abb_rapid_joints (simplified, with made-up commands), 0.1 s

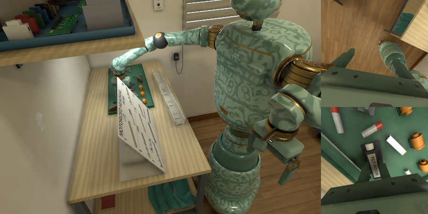R joints 91 44 -118 45 133 -78 139, 563 -485 32, -1 0 -100, -86 50 1, 25. L joints 108 91 -86 133 146 -127 88, 310 384 247, 0 0 -100, 0 -100 0, 110. Torso joints 345. Base. Camera 691 605 735, -26 -75 -61, -93 37 -6
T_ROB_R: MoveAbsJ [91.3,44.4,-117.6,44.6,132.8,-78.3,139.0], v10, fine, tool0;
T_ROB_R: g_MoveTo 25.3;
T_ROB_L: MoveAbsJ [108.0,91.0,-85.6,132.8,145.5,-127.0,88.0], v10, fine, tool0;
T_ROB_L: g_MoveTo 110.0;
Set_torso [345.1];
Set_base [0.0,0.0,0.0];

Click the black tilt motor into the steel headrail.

T_ROB_R: MoveAbsJ [97.6,48.9,-118.5,52.8,131.8,-82.1,138.2], v400, fine, tool0;
T_ROB_R: g_MoveTo 0.0;
T_ROB_L: MoveAbsJ [108.1,91.1,-85.5,132.9,145.9,-127.3,88.2], v10, fine, tool0;
Set_torso [344.2];
